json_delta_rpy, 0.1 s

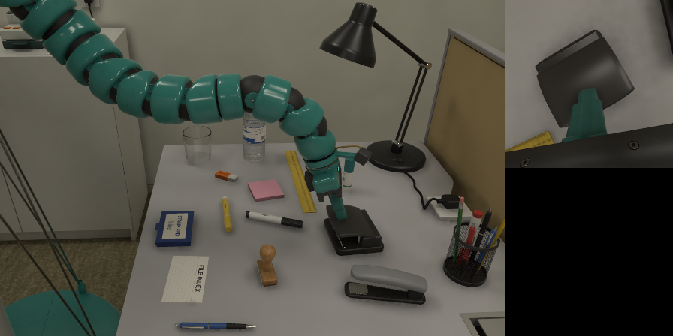R 469 -727 821, 20 -31 -93, -84 -55 0, 0. Camera -238 -1106 1396, 64 57 -51, 67 -74 1

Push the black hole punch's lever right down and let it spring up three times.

{"arm": {"position": {"x": -0.1, "y": -0.1, "z": -1.8}, "grip": 0.01}}
